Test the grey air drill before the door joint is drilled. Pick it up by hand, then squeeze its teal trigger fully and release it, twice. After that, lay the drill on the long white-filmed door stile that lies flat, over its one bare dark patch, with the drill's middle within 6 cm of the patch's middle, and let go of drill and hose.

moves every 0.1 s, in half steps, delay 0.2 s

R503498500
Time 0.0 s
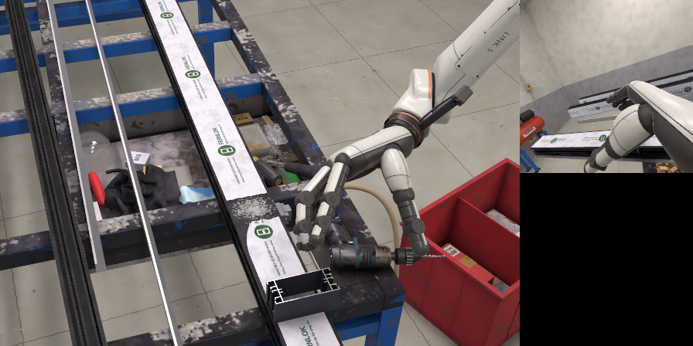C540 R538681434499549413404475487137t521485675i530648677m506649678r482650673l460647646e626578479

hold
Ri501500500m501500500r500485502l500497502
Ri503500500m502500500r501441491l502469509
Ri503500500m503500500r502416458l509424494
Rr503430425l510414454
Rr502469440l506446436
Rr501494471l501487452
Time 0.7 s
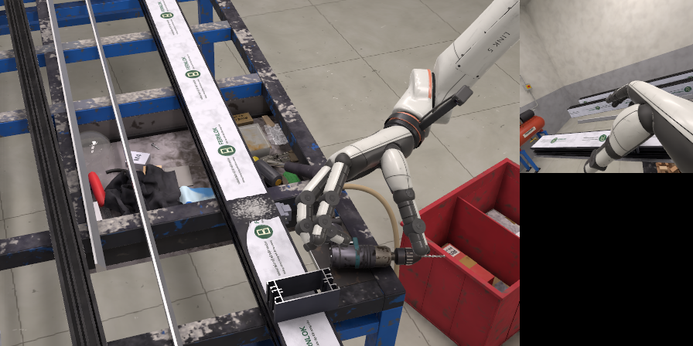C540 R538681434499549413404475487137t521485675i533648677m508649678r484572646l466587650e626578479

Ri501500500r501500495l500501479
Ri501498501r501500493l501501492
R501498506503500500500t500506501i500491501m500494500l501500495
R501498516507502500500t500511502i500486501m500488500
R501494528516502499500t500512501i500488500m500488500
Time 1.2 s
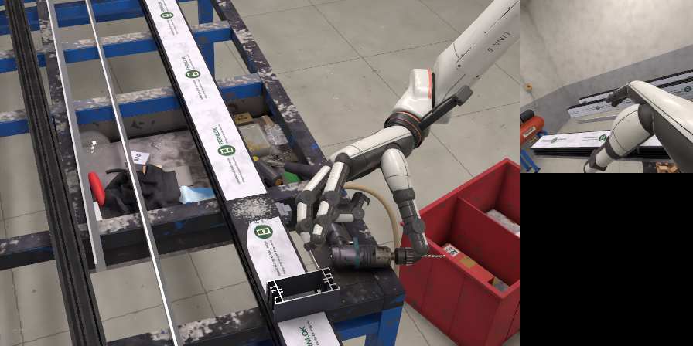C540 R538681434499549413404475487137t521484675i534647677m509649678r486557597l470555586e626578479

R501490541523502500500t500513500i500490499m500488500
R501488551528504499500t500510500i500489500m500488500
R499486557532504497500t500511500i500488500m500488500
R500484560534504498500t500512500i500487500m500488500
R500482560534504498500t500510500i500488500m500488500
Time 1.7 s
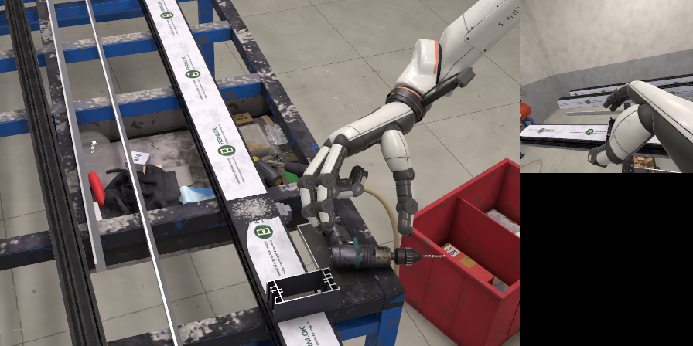C540 R538680445498564423403479486103t521503677i533626678m509629678r486557594l470555585e633573479

R501484558535504497500t500510500i500488500m500488500
R499482554537504498500t500510500i500490500m500488500
R498482552537504498500t500510500i500495500m500490500
R500484550537504498500t500509500i500497500m500495500
R501486546535504497500t500501500i500497500r500501499
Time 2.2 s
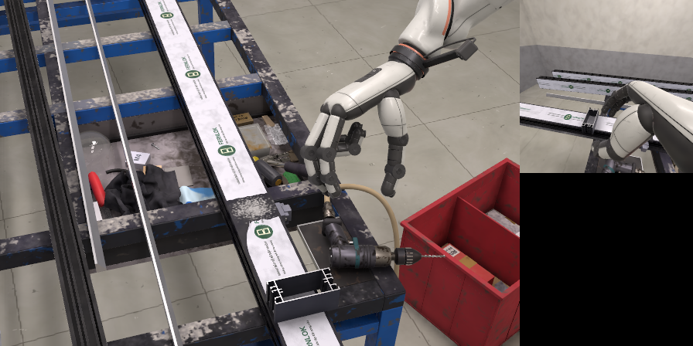C540 R537677462497585447402487484067t521520677i533607678m509610678r486557594l470555585e644566477

R499486542534504498500t501510498i500492499m500494498r500501497l500501497
R498488539536504499500t500502500i500499500m500499500r499500500l501500500
R501492536537504498500t500508499i500498499m500496499r499500499l500500499
R501496528534504498500t499498501i500504501m500502501r500500501l500500502
R500498523531502499500l500500501
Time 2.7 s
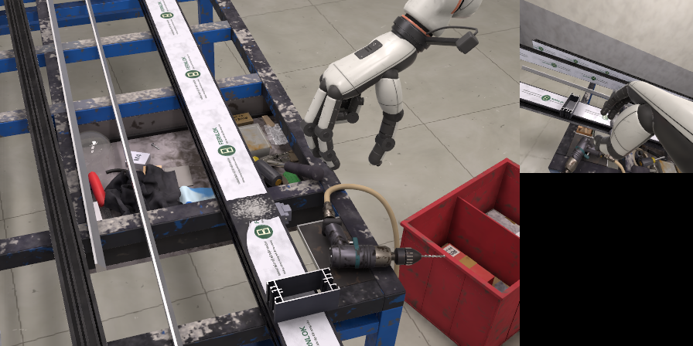C540 R537675476498597476401494486052t522530676i533602678m509604677r486557593l470556584e652561473

R501500516525502497500r500500501
R500500510520502497500i500501500
Rt500499500
R503500500504500501500
hold
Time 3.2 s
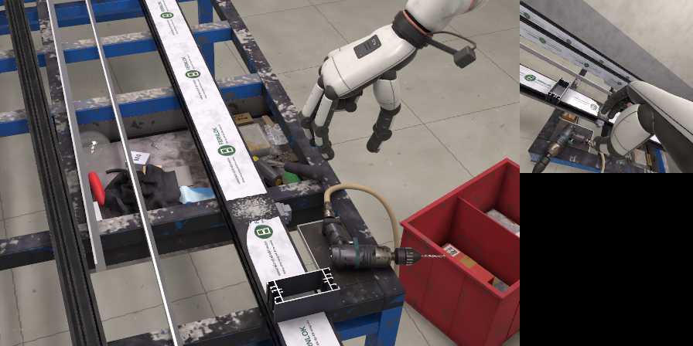C540 R536676482500600499401500488055t521528677i533605678m509605678r486557594l470555585e655560469

hold
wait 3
R503496500
hold
hold
hold
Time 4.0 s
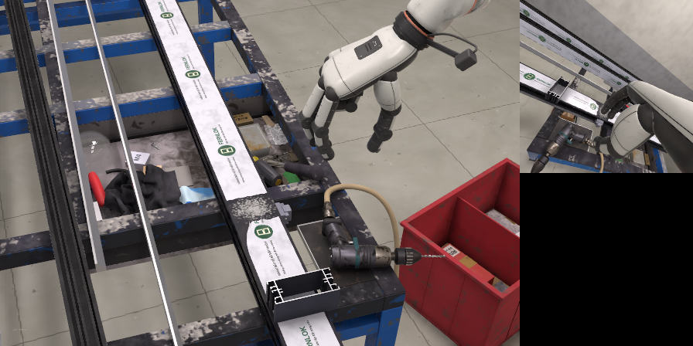C540 R537675482500600500401500488056t521528677i534605678m509605678r486557594l470555585e656560469

R503504500
R503514500e497516500
R502528501e500532500
R502540501e497542500
R502550501e494544501
R503550500e494544501
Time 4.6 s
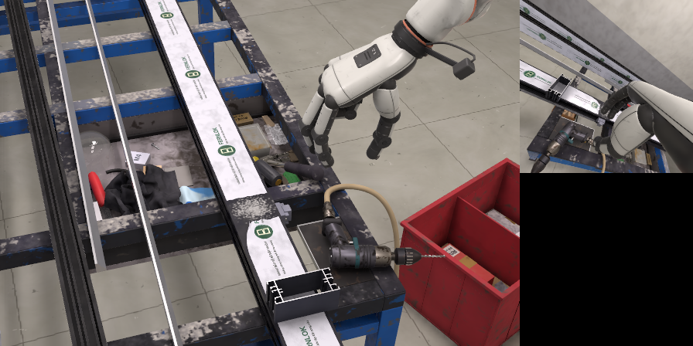C540 R537680482500600500401500488056t521528677i534605678m509605678r486557594l470555585e655563469

R503542500e497542500
R503536500e500540500
R503536500e500540500
R503538500e498540499
R502536501e500540500
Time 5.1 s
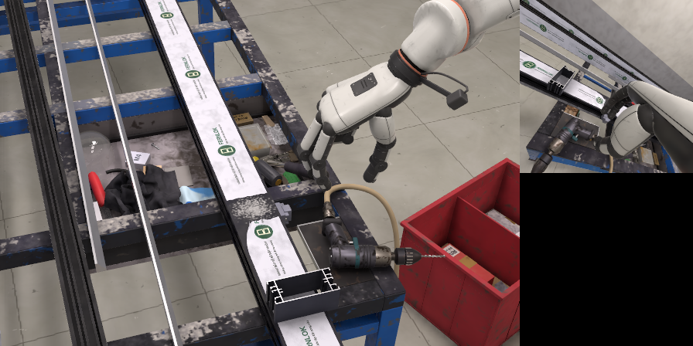C540 R537693482500600500401500488056t521528677i534605678m509605678r486557594l470555585e655574469

R502540501e497542500
R502538501e500540500
R503532500e503540500
R503520500e507534498
hold
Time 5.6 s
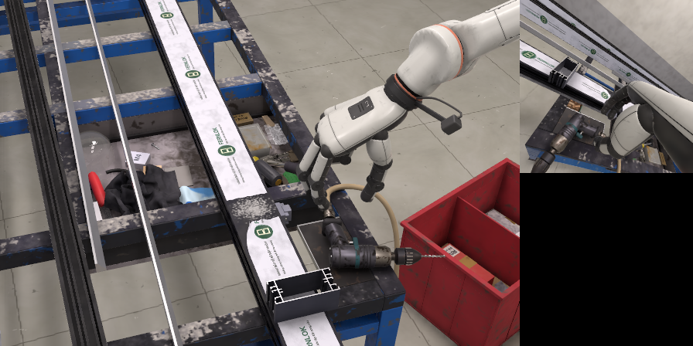C540 R537704482500600500401500488056t521528677i534605678m509605678r486557594l470555585e655585469

hold
hold
hold
hold
R498514499500498500500
R497532498500494500500
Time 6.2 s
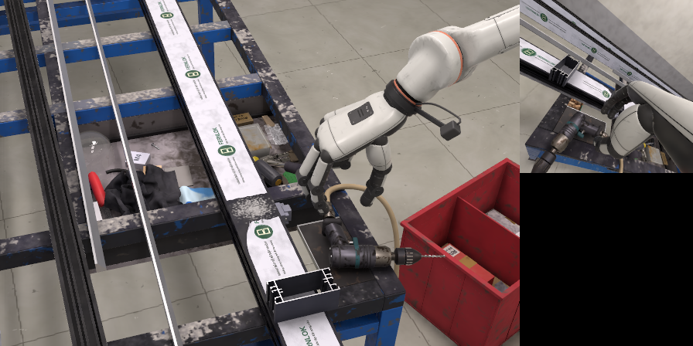C540 R537705482500600500401500488056t521528677i534605678m509605678r486557594l470555585e656590469

R495548496500492500500
R495554496502494501500
R498552499500496500500
R500540500500498500500
R502530501
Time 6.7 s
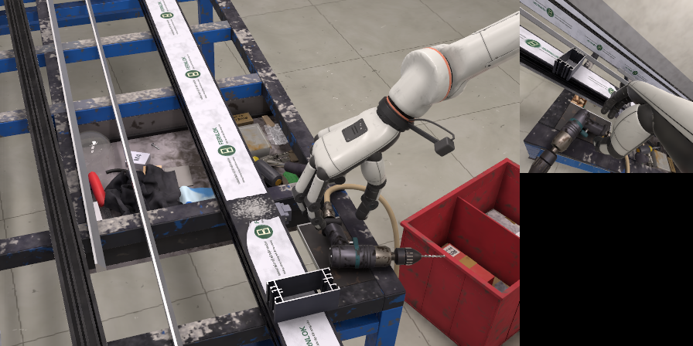C540 R535715482500600500401500484056t521528677i534605678m509605678r486557594l470555585e649592470

R503526500
R502522497
R502520494
R501510496
hold
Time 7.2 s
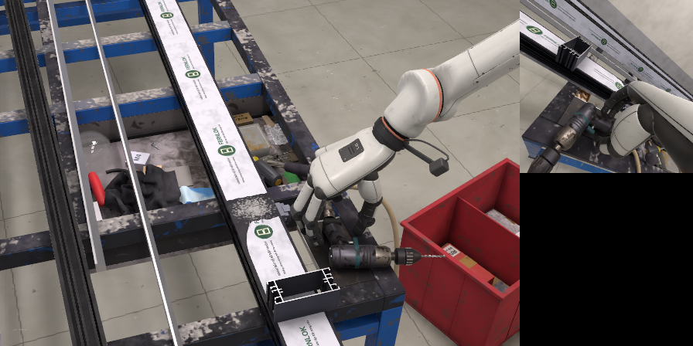C540 R535724482500600500402500483056t521528677i534605678m509605678r486557594l470555585e644595472

R503498500
hold
Rt500504500i500496500m500497500
Rt500506500i500494500m500495500
Ri500494500
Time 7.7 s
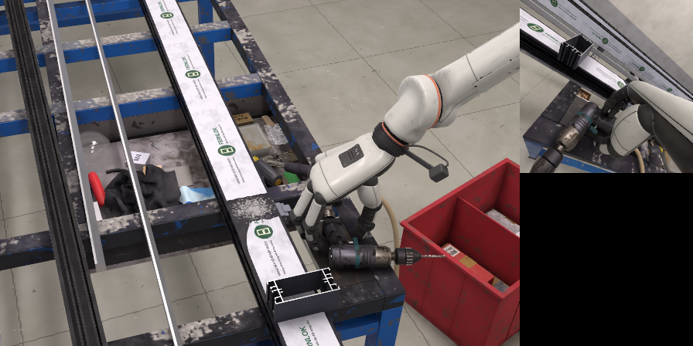C540 R535726481500600500402500483056t521528677i534605678m509605678r486557594l470555585e644595472

Rt500505500i500494500m500495500
Rt500504500i500494500m500495500
Rt500504500i500494500m500495500
Rt500505500i500494500m500495500
Rt500505500i500494500m500495500
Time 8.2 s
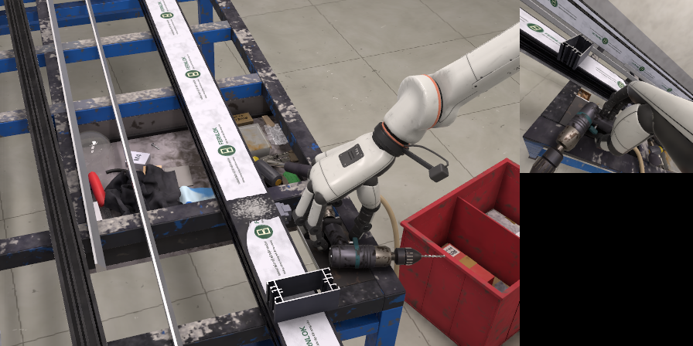C540 R535726481500600500402500483040t521535677i534596678m509597678r486557594l470555585e644595472

Rt500505500i500499500m500501500
Rt500505500m500501500
Rt500505500
Rt500505500
Rt500505500
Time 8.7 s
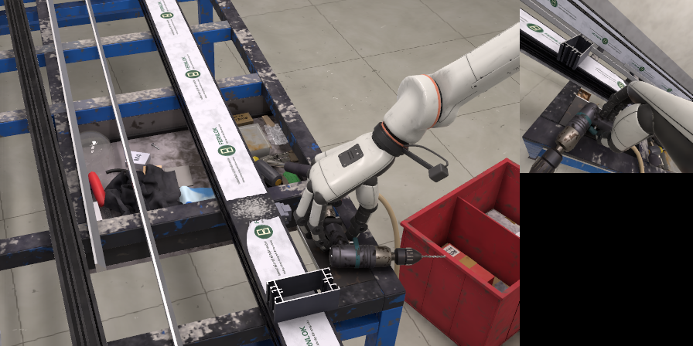C540 R535726481500600500402500483030t522543677i534592679m509595678r486557594l470555585e643595472

Rt501510497i499492498m500494498r500500498l501500499
Rt502520493i498487496m500489496r500500496l501500496
Rt503529489i498482495m500485494r500500496
Ri498484495m499487495r500500496l501501496
Ri498484495r500500496l501501496
Rr500501496
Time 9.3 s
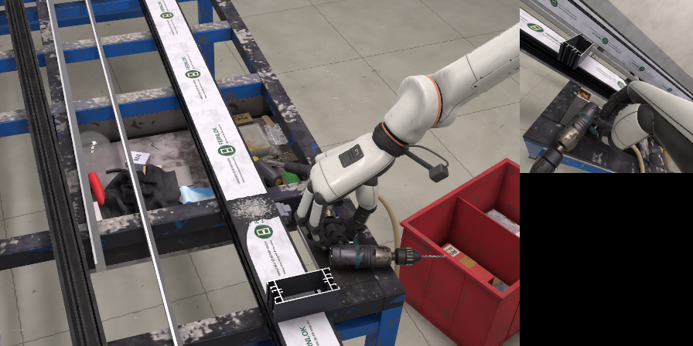C540 R535726481500600500402500483024t521547676i534591678m509593677r486557590l470556581e643595472

Rr500501496l500501497
Rr500501496l500501497
hold
Rr500501496l500501497
hold
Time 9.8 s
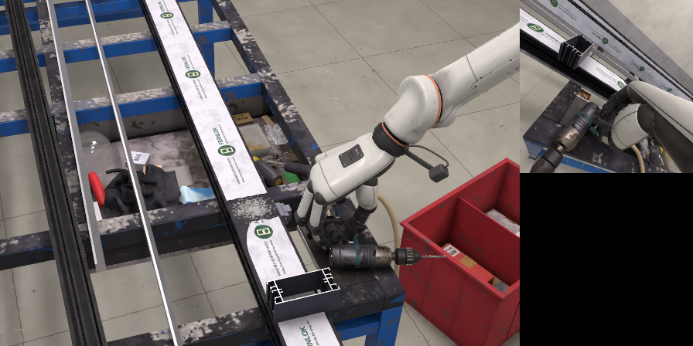C540 R535726481500600500402500483024t521547676i534591678m509593677r486558584l470557576e643595472

hold
Rr499502499l500501499
hold
hold
R502484501500506500500r500502499
R502468504500512500500
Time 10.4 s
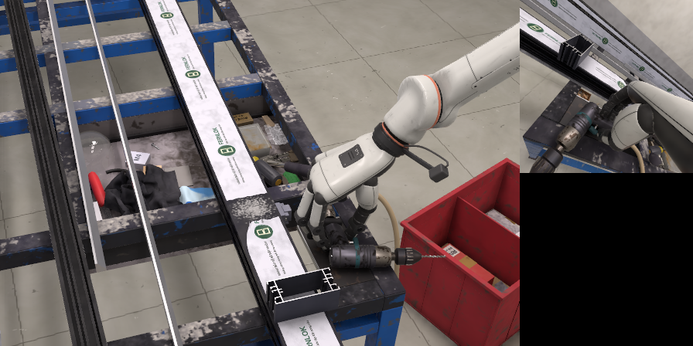C540 R535726481500600500402500483024t521547676i534591678m509593677r486560580l469559573e643595472

R502452504502518501500
R502446504500520500500
R501444506500522500500t503531489m500490497
R503442510500524500500
R503454510501524498500
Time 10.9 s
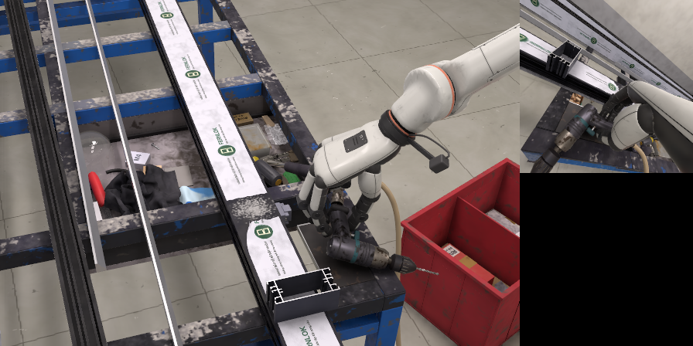C540 R536717482500600500400500497024t522545677i534590678m508591676r486561580l469559572e649592470

R502470507500524497500
R501484506500524497500
R502486507501524498500
R502488507501526498500
R502488507501528498500
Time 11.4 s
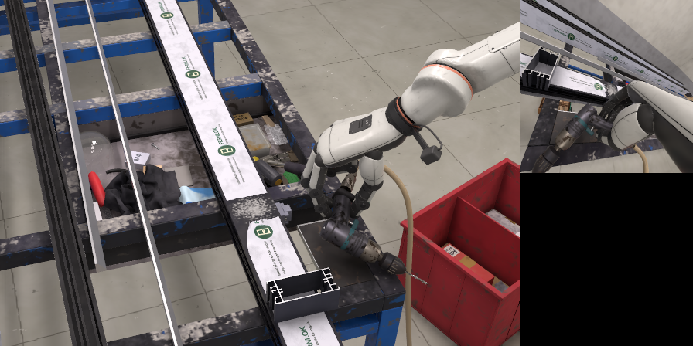C540 R536711484499600500402499521024t522545677i534590678m509590676r486561580l469559572e655590467

R503490510500530497500m500492497
R504494508500532497500
R502496507500534497500
R502506507501528498500
R504520505501516498500
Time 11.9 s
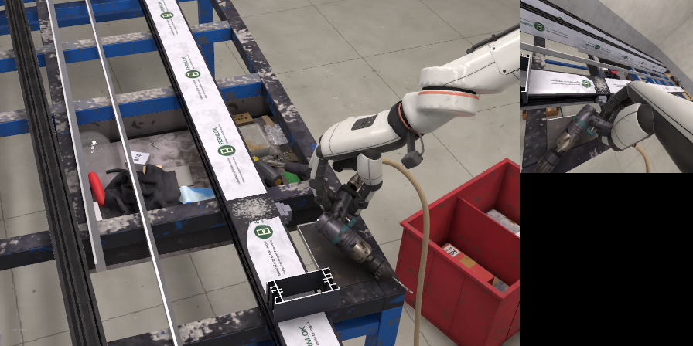C540 R537711487499600500412499547024t522545677i534590678m509590676r486561580l469559572e655590465

R505534504500508497500
R502540501
R503538500
R504532498t505527490i497481495m499486495
R507526498
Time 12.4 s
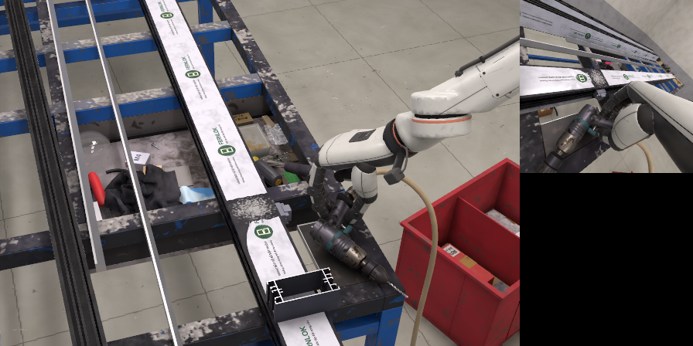C540 R537719488500600500418500557024t520549676i534592679m510595679r486561580l469559572e649592465

R504520498t505525491i497480494m498483493
R506512499
R504506498
hold
hold
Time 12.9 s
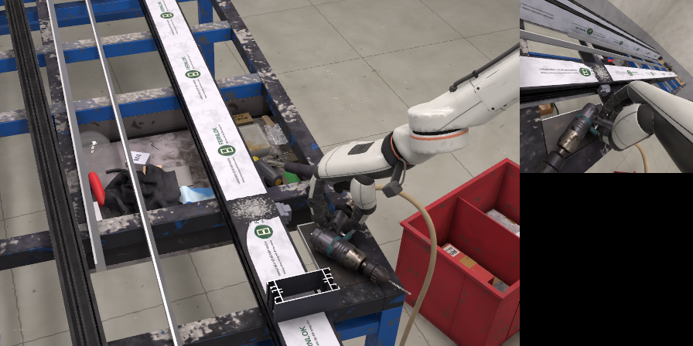C540 R537725488500600499418500557023t519549676i534592679m509595679r486561580l469559572e646593465

Rt507526491
hold
R503506500t505518494i498487496m500488495
Rt501505499i499496499m500497499
Rt500499500i500501500m500501500
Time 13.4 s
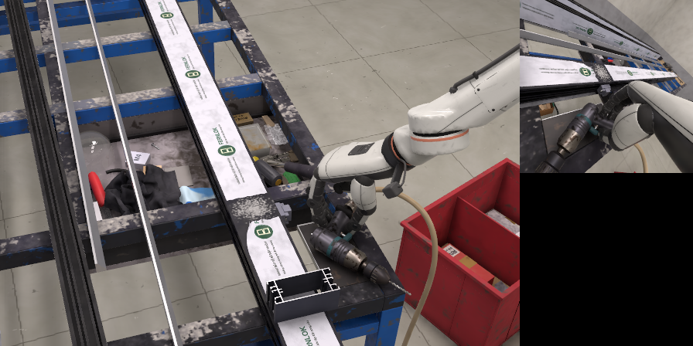C540 R537725488499600500418500557024t519549676i534592679m509595679r486561580l469559572e646594465

Rt500499500i500502500m500502500
R504500498t500499500i500502500m500502500
Rt500498500i500502500m500502500
Rt501491500i500505500m500505500r500499502l500499502
Rt502482500i500510499m500510499r500496505l501497504
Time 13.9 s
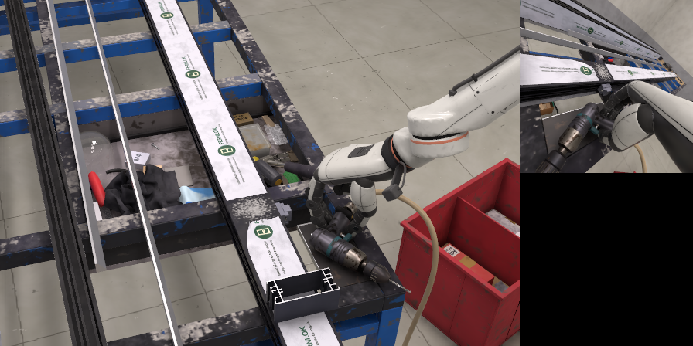C540 R537726488500600500418500557029t519547676i534595679m509598679r486561580l469559572e645594465

Rt503478500i499512499m500512499r500497509l502496506
Rt502486501i499508500m500506499r500500506l501498507
Rt501495500i500503500m500500499r500499504
Rr500500503l500500502
Rt500501500l500500503
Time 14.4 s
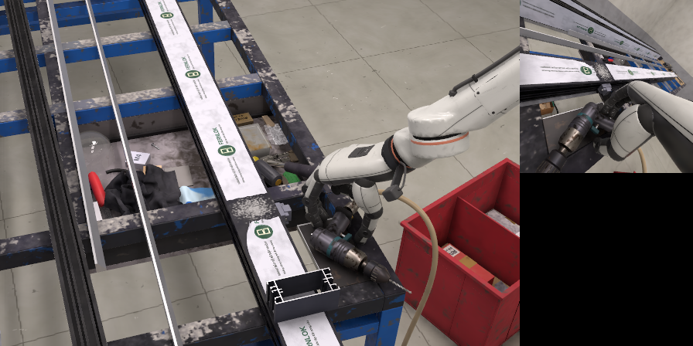C540 R537726488500600500418500557063t521524677i533608678m509610678r486558588l470556580e645594465

Rr500500503
Rr500500503
Rl501500502
Rr500500502l501500501
R501496498t500497500i500503500m500502500
R503490490500504500500
R502486481500510500500t500498500m500502500
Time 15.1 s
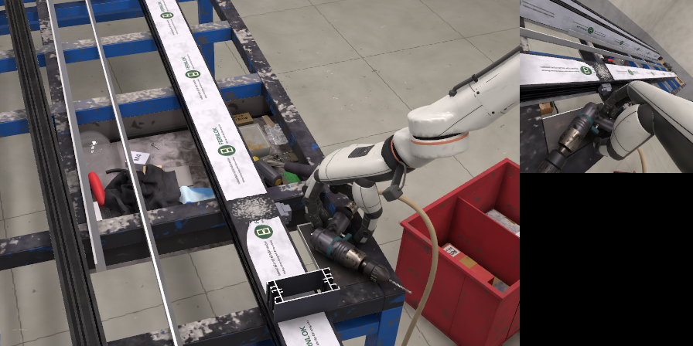C540 R537726488500600500418500557061t521525677i534607678m509608678r486558593l470556585e645594465

R497492478500516500500
R492502481501518498500
R494504488501512498500
R500502497
hold
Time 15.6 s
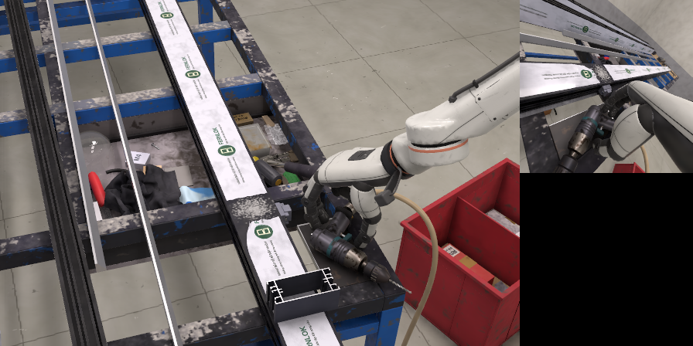C540 R536724483500600500425500566066t521523677i534610678m509610678r486558594l470556585e644594462

hold
R502498501t500504500i500496500m500497500
Rt500506500i500495500m500495500
Ri500495500
Rt500504500i500495500m500495500
Rt500504500i500495500m500495500
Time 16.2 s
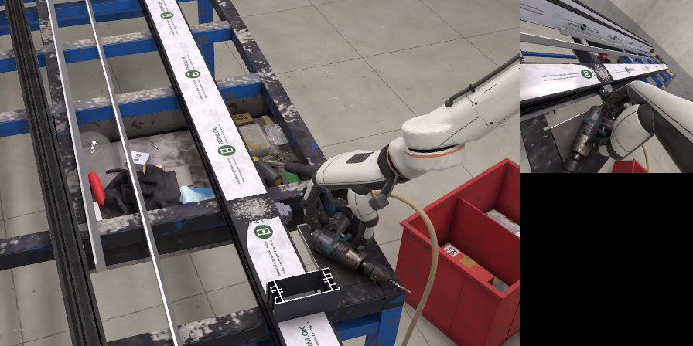C540 R536725483500600500426500567060t521526677i534607678m509607678r486558594l470556585e643595462

Ri500495500m500495500
Rt500504500i500499500m500501500
Rt500504500
Rt500504500
Rt500505499i499494499m500495499r500500499l500500499
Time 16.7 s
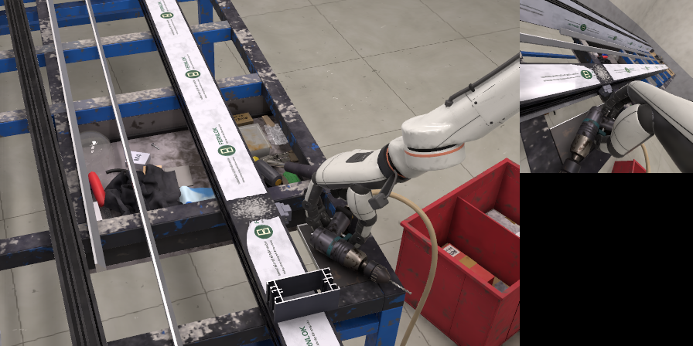C540 R536725483500600500426500567049t522532677i534601678m509603678r486558594l470556585e643595462

Rt501515496i499488497m500489497r500500496l500500497
Rt502526493i498483496m499484496l501500496
Rt502526493r500500496l501501496
Rt502525493i498486497m499487496r499500496l501501496
Rr499500496
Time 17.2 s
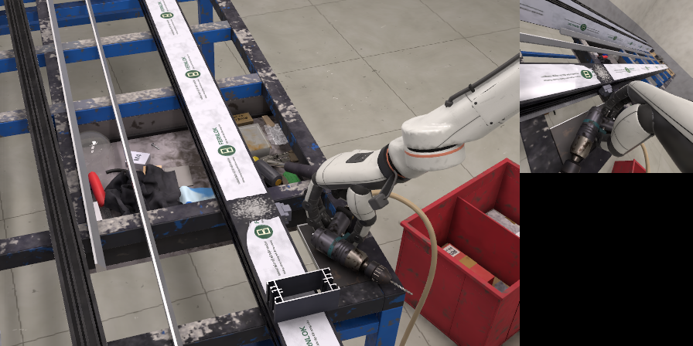C540 R536725483500600500426500567040t521538676i534597677m509600677r486557590l470556582e643595462

Ri499486497r500501496l501501497
Rm499487496r500501496l500501497
Rr500501496l500501497
Rr500501496l500501497
hold
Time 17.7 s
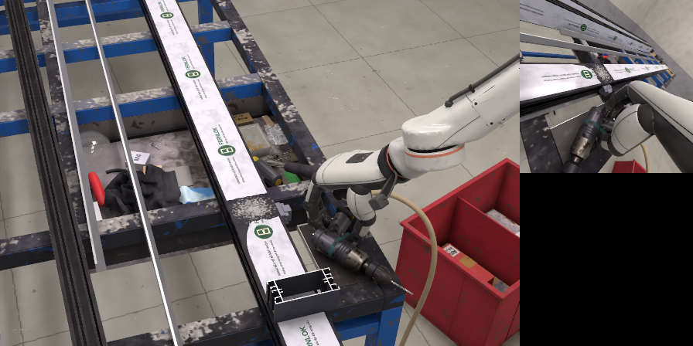C540 R536725483500600501426500567039t521538676i533597677m509600677r486558585l470557576e643595462

Rr499502498l500501498
hold
hold
Rr500502499
hold
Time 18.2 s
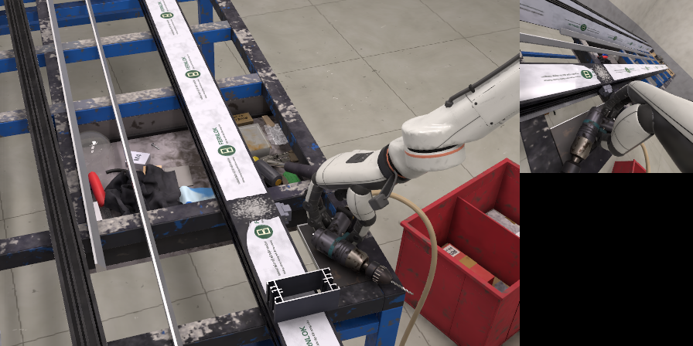C540 R536725483500600501426500567039t521538676i533597677m509600677r486560580l469559573e643595462

hold
hold
hold
hold
hold
